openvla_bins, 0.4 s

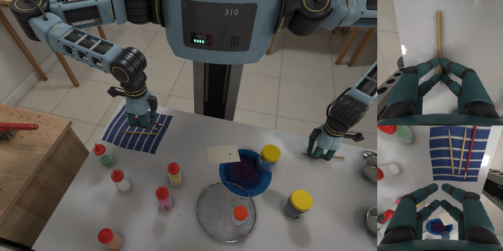R -135 -11 742, 4 59 80, 28 -78 56, 6, tips 19 -11 131, 19 11 131, -19 7 130, -19 -7 130. L 434 93 805, 4 60 80, -19 79 -58, 0, tips 19 7 131, 19 -8 131, -19 -7 131, -19 8 131. Base. Camera 735, -4 -59 -80

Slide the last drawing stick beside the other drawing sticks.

128 128 128 128 128 128 13 128 128 128 128 128 128 128 128 128 128 128 128 127 125 131 130 135 136 0 128 128 128 128 128 128 128 128 128 128 128 128 128 128 128
